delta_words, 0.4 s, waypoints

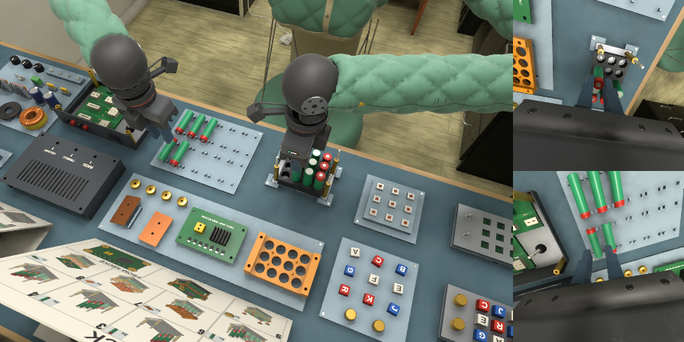R -211 629 470, 10 99 3, 90 -8 -43, 23. L 74 608 388, 0 100 0, 37 0 93, 17. Base. Camera 698, -1 86 52, 100 1 0

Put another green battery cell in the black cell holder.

R left 4 down 55 near 2 tipnear 2 ccw 4 tipleft 5 L right 0 tipaway 0 close 17 B500500500
